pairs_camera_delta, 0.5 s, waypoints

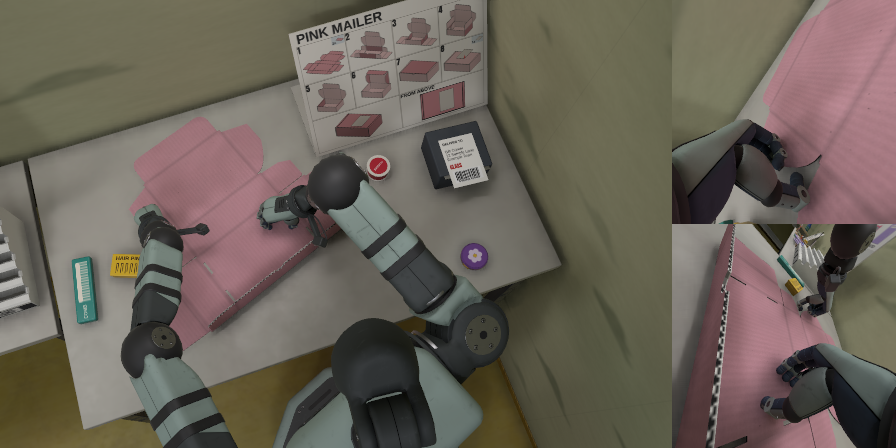R -120 2 1403, 0 32 95, -100 -7 2, 33, tips 13 16 104, 18 62 105, 3 62 105, -10 63 102. L -384 13 1416, -8 39 92, 51 81 -30, 5, tips 14 -13 92, 17 -26 69, 5 -36 62, -8 -34 56. Base. Camera 2143, 0 -33 -95

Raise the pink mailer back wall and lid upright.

R: position x=+5 y=+6 z=+12 rotation rx=-0.3 ry=+1.9 rz=-0.8 grip=+3 thumb thumb_x=+0 thumb_y=-1 thumb_z=+1 index index_x=+1 index_y=+1 index_z=+2 middle middle_x=+0 middle_y=+2 middle_z=+1 ring ring_x=+0 ring_y=+0 ring_z=+0 | L: position x=-1 y=-3 z=+4 rotation rx=-0.1 ry=+0.0 rz=+0.0 grip=+1 thumb thumb_x=+0 thumb_y=+0 thumb_z=+0 index index_x=+0 index_y=+0 index_z=+0 middle middle_x=+0 middle_y=+0 middle_z=+0 ring ring_x=+0 ring_y=+0 ring_z=+0 | base forward=+0 left=+0 turn_left=+0.0
